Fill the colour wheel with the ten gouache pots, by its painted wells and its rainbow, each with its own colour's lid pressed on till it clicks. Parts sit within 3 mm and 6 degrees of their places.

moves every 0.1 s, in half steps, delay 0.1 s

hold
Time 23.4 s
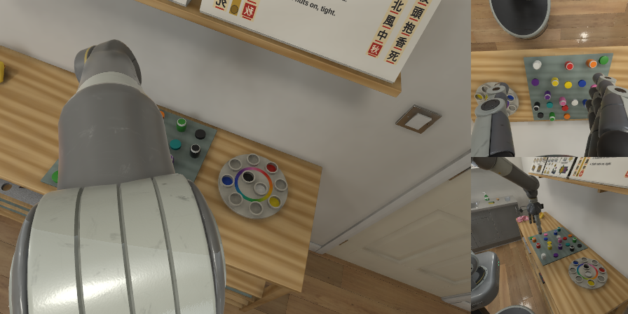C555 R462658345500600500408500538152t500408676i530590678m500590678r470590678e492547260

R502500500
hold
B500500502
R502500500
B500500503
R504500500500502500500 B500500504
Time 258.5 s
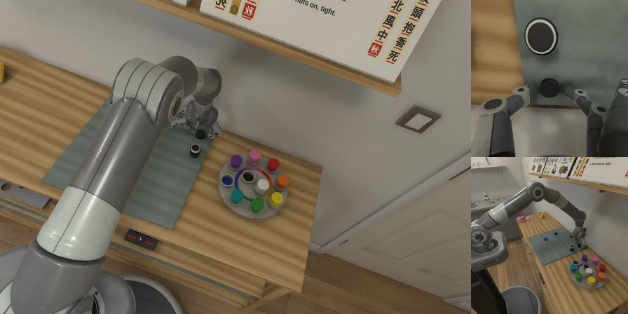C555 R506722424503599510405500530048t500463675i530625657m500534678r470625657e479595341

Rt500504500m500496500
Rt500504500
Rt500504500m500496500
Rt500504500
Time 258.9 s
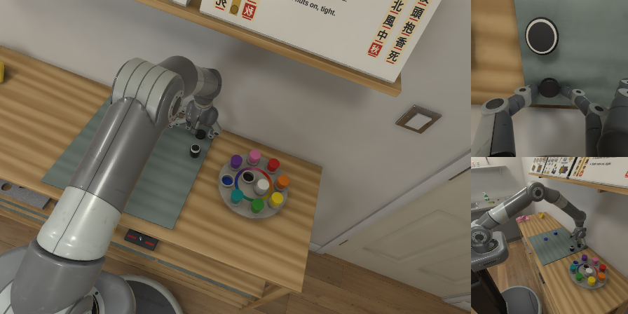C555 R506722424504599510405501530042t500465675i530625657m500530678r470625657e479595341

Rt500504500m500496500
Rt500501500m500499500
Rt500503499i500498501m500495499r500497503
Rt500505499i500494505m500492498r500493506
Ri500493506r500493506
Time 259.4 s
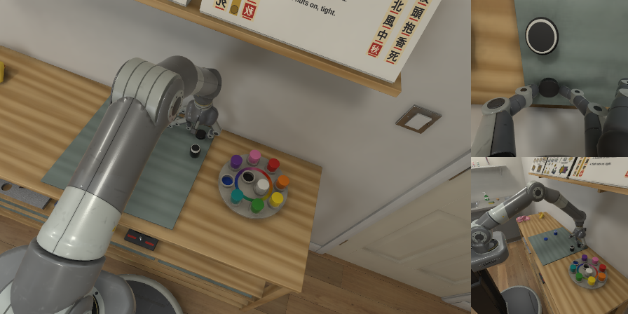C555 R506722424504599510405501530038t500467676i530623659m500528678r470624658e479595341

Rt500506499i500492506m500492498r500492506
Ri500492506r500492506
Ri500492506r500492506
Ri500492505r500492505
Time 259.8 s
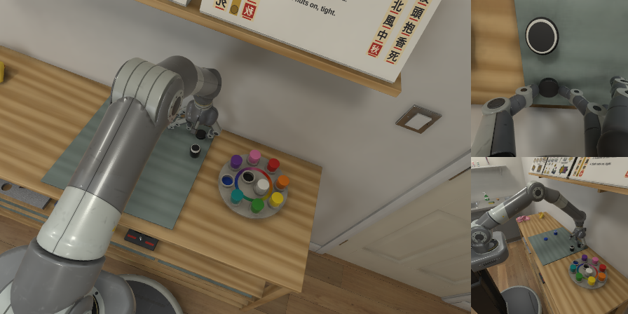C555 R506722424504599510405501530037t500467676i530614666m500527677r470614666e478595341

Ri500492505r500492505
Ri500492505r500492505
R498502498i500492505r500492505
R498500498
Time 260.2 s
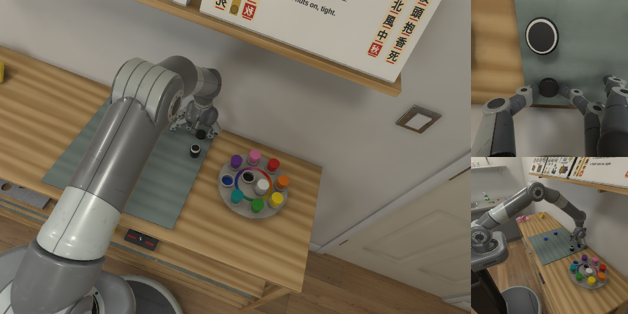C555 R506722424504599510405501530037t500468676i530604672m500527677r470604672e478595341

R500496500
R500488500
R500480500
R500470500
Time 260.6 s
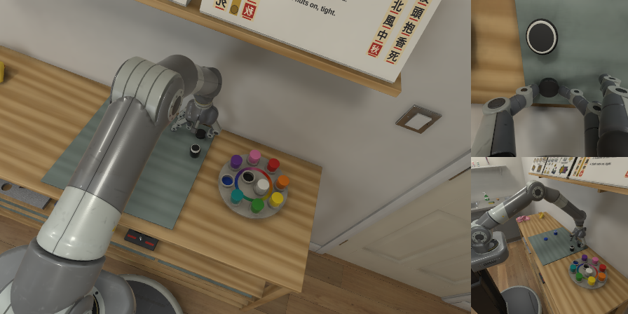C555 R506721423503599510405500530036t500468676i530600675m500527677r470600675e479594341

R500464500
R498458498500498500500
R499450494500494500500
R497458475500492500500
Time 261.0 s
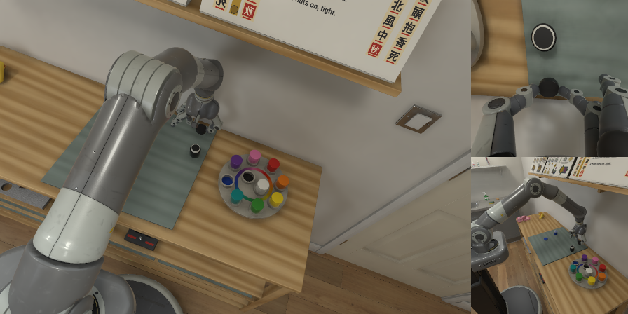C555 R506712423503599510404500529036t500468676i530599675m500527677r470600675e478589338

R492478449498492500500
R490492436498492500500
R491498439500492500500
R495500445500492500500
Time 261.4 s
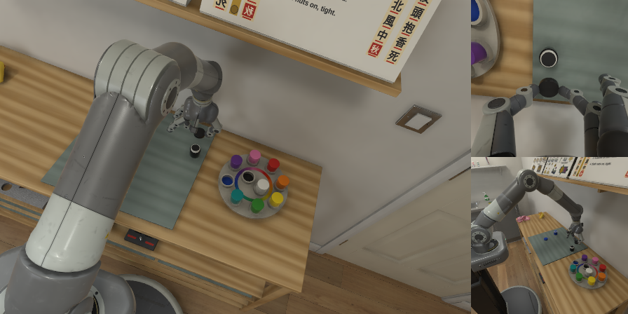C555 R504708412503599510403501523036t500468676i530599675m500527677r470600675e478580331

R494500451500494502500
R495502461498496502500
R495506471
R496510483
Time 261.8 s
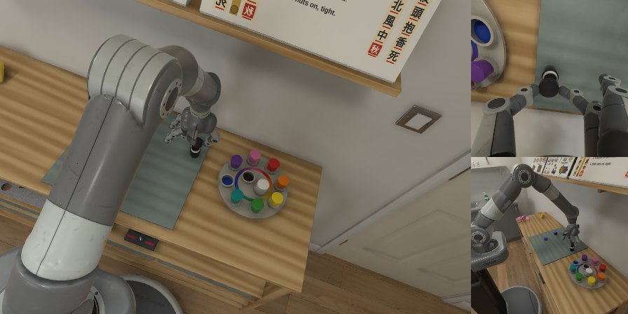C555 R503708402502599510402500518036t500468676i530599675m500527677r470600675e479573326

R499510492
R500508498
hold
hold
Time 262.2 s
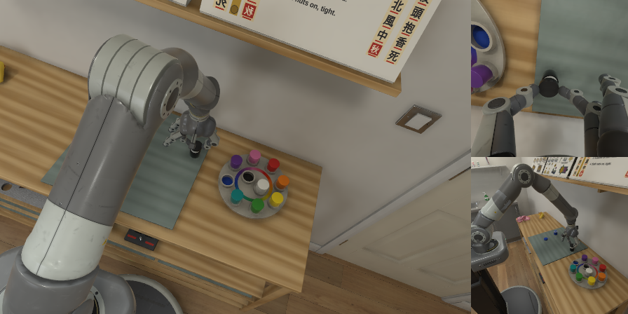C555 R503710401502599510402500518036t500468676i530599675m500527677r470600675e479573325

hold
R498502500
R496506502
R496508502
R500508502
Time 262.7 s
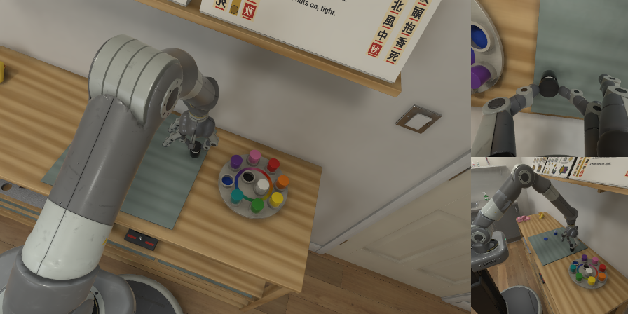C555 R502711401502599510402500518036t500468676i530599675m500527677r470600675e479574326

R500508500
R500506500
R500506500
R500506500
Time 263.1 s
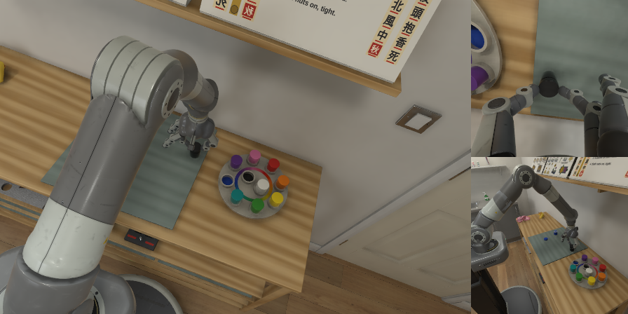C555 R502712401502599510402500518036t500468676i530599675m500527677r470600675e479575327

R500506500
R500506500
R500506500
R500506498
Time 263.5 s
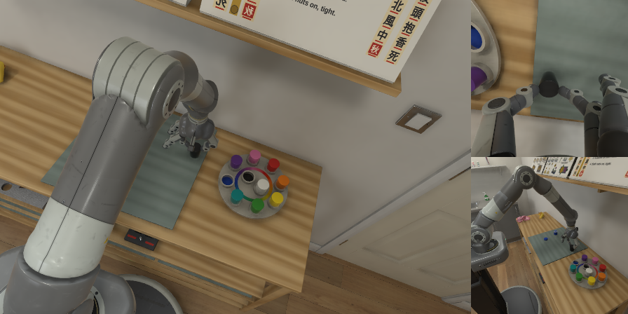C555 R502714401502599510402500518036t500468676i530599675m500527677r470600675e479575327

hold
R498506500
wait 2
Rt500508498i500501499m500489497r500500499
Rt500516496i500503498m500478493r500502498
R498508500t500524492i500502499m500467486r500501499
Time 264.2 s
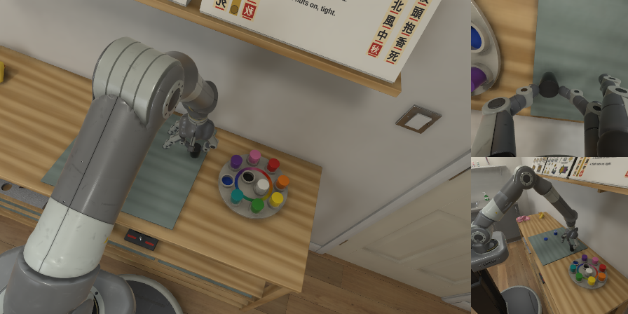C555 R502714401502599510402501518036t500468676i530599675m500527677r470599675e479575327

Ri500498500m500466486r500498501e495502505
R498512498500500500500t500524491i500497501r500496502
R498514500i500497501m500466486r500495502
R498516500i500496502
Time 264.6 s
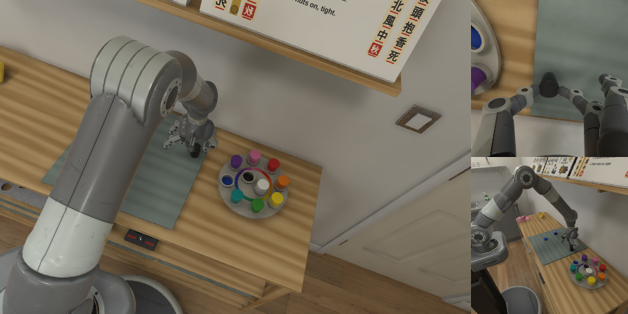C555 R502714401503599510402501518034t500469675i530599674m500527677r470599675e478575328

R498518500
hold
hold
hold
R498512498
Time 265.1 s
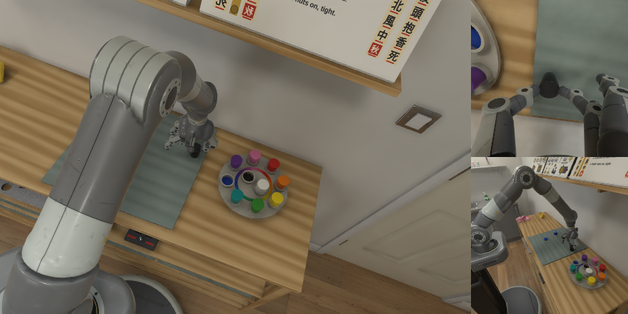C555 R502715401503599511402501518034t500469675i530595676m500527677r470595676e478576328

R498508498
R498506498
R498504498
hold
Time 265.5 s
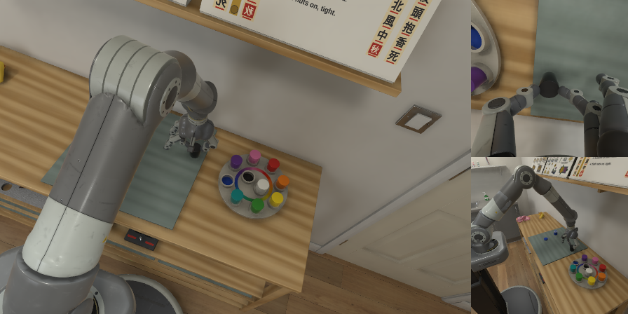C555 R502714401503599510402501518034t500469675i530595676m500527677r470595676e478575328

hold
Rt500518495m500473490
Rt500506499m500491498
Rt500499500m500501500
Rt500498500m500502500
Rt500497500m500503500
Rt500497500m500503500
R500502500
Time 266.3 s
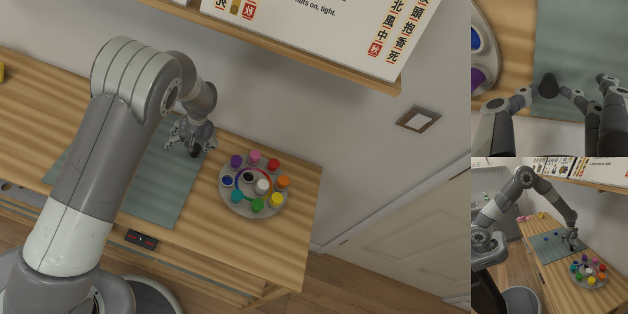C555 R502715401503599510402501518041t500466675i530595676m500530678r470595676e478575328

hold
Ri500512494m500502500r500512494
Ri500519489m500503500r500517491
R500502500i500519489r500517490
R500504500t500499500i500516489r500516489
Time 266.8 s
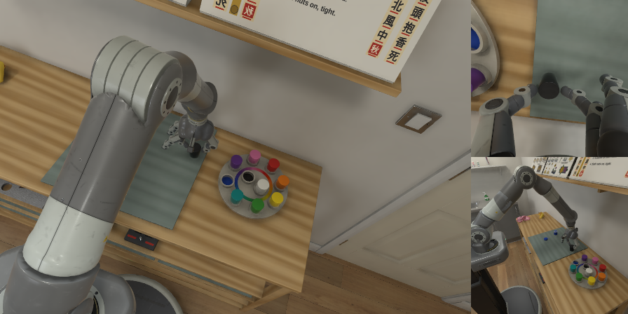C555 R502715401502599510402501518045t500464675i530605672m500533678r470605671e478576328

R500504500i500512491r500513490
Ri500508493r500510492
Ri500505495r500506495
hold
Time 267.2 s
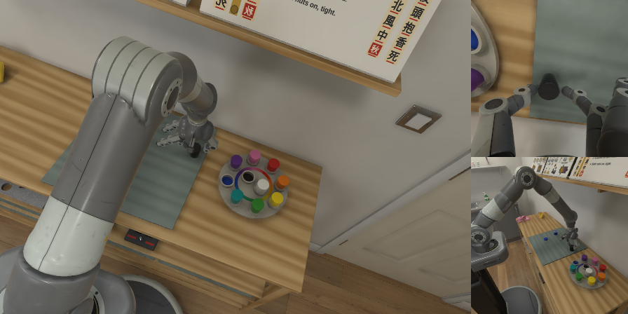C555 R502716401502599510402501518047t500464675i530623659m500534678r470621660e479576328

Ri500503497
Rt500503500i500505496m500497500
Rt500504500m500496500
hold
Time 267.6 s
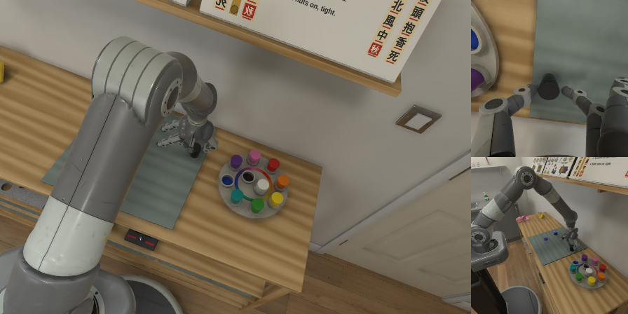C555 R502716401503599510402501518045t500465675i530621661m500533678r470624657e478576328

Rt500504501m500496501
Rt500504501m500496501
Rt500499500m500496500
Rt500502499
Rt500508497i500499501m500488496r500495504
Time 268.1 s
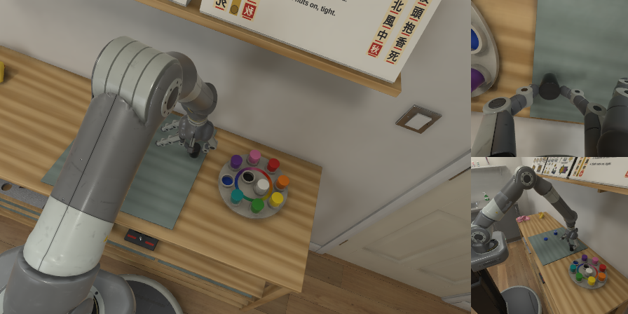C555 R502716401503599510402501518039t500468676i530623659m500529679r470624657e478576328

Rt500514496i500495505m500481493r500493506
Rt500514496i500491507m500480493r500492506
Rt500514496i500491507r500492506
Ri500492506r500492506
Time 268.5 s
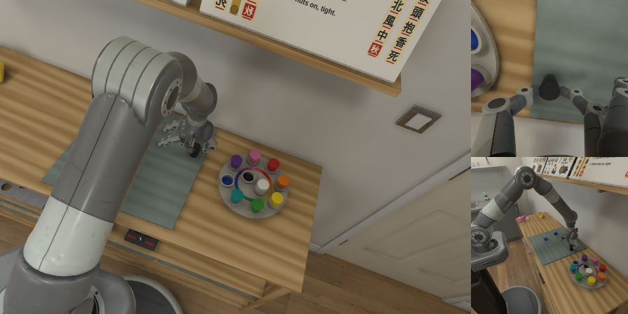C555 R502716401503599510402501518035t500469675i530618663m500527677r470618662e478576328

Ri500492505r500492505
Ri500492505r500492505
Ri500493505r500492505
Ri500492505r500492505
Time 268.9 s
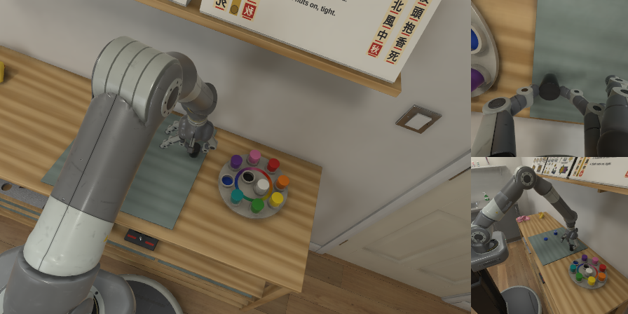C555 R502716401503599510402501518035t500469675i530608670m500527677r470608669e479576328

Ri500495503r500492505
Ri500501499r500491504
Ri500501499
R500496500
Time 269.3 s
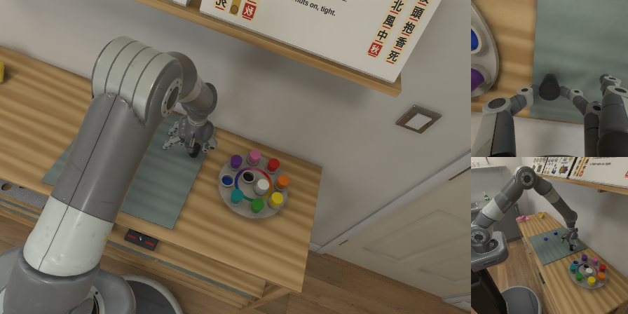C555 R502716401503599510402501518035t500469675i530602674m500527677r470599674e479576328

R500492500i500497501r500499501
R500490500i500497501
R500486500i500496502
R500482500i500495502
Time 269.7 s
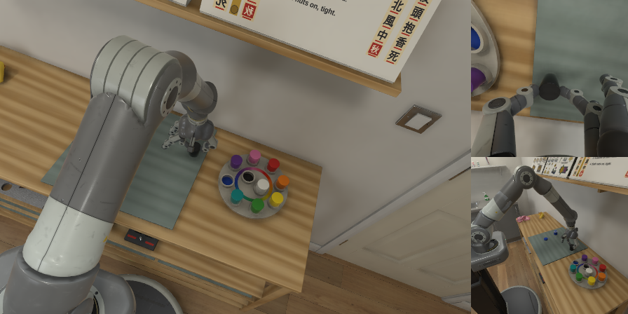C555 R502714401503599510402501518035t500469675i530600674m500527677r470595676e478575328

R500480500
R500478500
R500476500
R500478500
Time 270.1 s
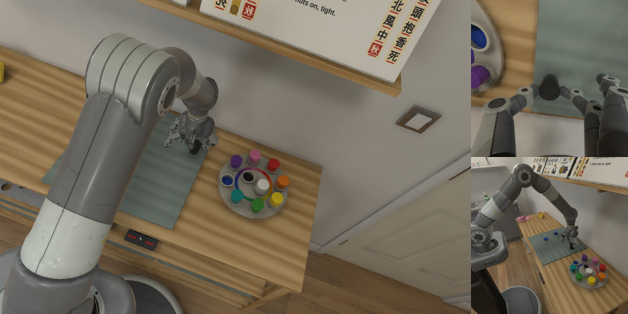C555 R502710401503599510402501519035t500469675i530595676m500527677r470595676e478573326

R500480500
R500482500
R500484500
R500488500
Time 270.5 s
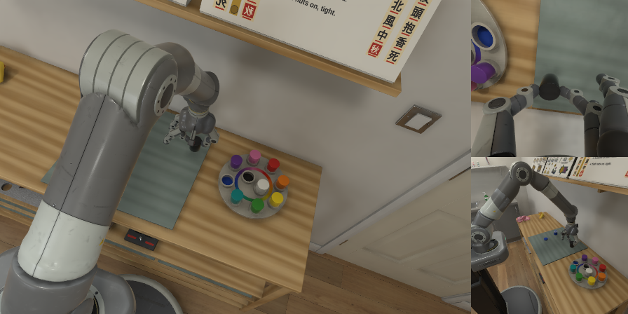C555 R502706401503599510402501519035t500469675i530595676m500527677r470595676e477571324

R500492500
hold
hold
hold
